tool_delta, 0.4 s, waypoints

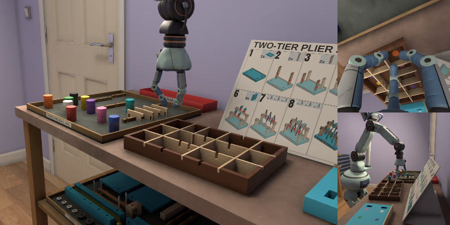R 18 189 813, 1 100 0, 100 -1 -8, 25, tips 0 -21 147, 18 10 146, -18 10 147. Base. Camera 280, 1 26 97, 100 -4 0

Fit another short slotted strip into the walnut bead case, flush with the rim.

R545442498500500446499t500500500i500500500m500500500
